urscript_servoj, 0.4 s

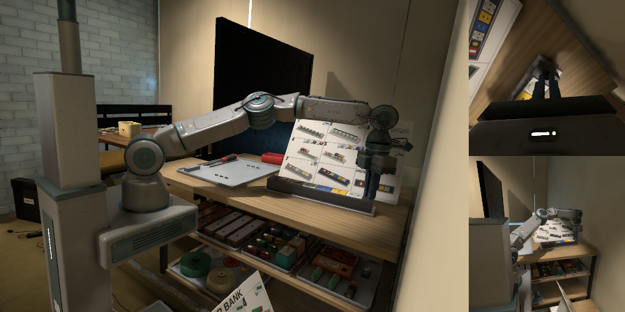R joints 33 65 -60 48 52 87 -35, 469 -544 60, 0 0 -100, -62 -79 0, 8. Torso joints 463. Base. Camera -367 -729 323, 74 64 -22, 66 -75 5
servoj([0.5681, 1.1281, -1.0488, 0.8441, 0.9003, 1.5169, -0.6064])
rq_move(236)
set_torso([0.463])
set_base([0.000, 0.000, 0.0000])

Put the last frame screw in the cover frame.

servoj([0.5567, 1.1406, -1.0869, 0.8511, 0.9338, 1.5260, -0.1231])
rq_move(255)
